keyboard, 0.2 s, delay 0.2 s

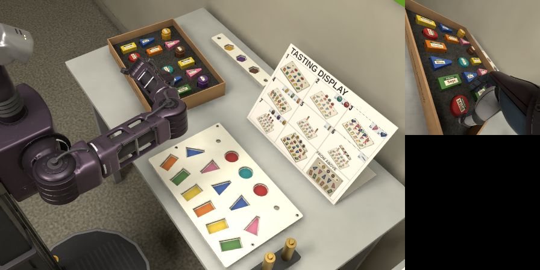R -141 1046 1027, 0 100 0, 53 0 85, 55, tips 12 5 105, 20 73 106, 5 73 105, -8 34 55, -18 33 50. Base. Camera 1119, 0 78 62, 100 0 0

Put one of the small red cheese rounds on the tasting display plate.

> f10
